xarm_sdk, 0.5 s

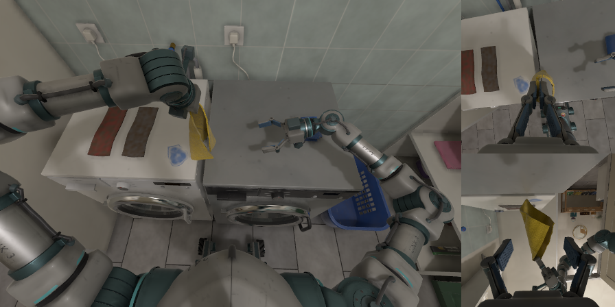R 501 -91 994, -7 95 -30, -100 -8 0, 90. L 493 117 1141, 48 0 -87, -17 -98 -9, 4. Base. Head 2 61. Camera 120 1 1558, 49 2 -87, 3 -100 0
right.set_servo_cartesian([500.9, -91.0, 993.6, -179.2, 72.7, -84.7])
right.set_gripper_position(796)
left.set_servo_cartesian([493.4, 117.1, 1141.5, -174.3, -28.4, -12.5])
left.set_gripper_position(32)
base.move(0.0, 0.0, 0.0)
head.move(1.7, 60.6)

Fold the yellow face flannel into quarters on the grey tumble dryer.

right.set_servo_cartesian([498.7, -61.0, 987.9, -179.2, 72.7, -84.7])
left.set_servo_cartesian([499.5, 161.9, 1167.5, -179.9, -30.2, 7.2])
left.set_gripper_position(0)
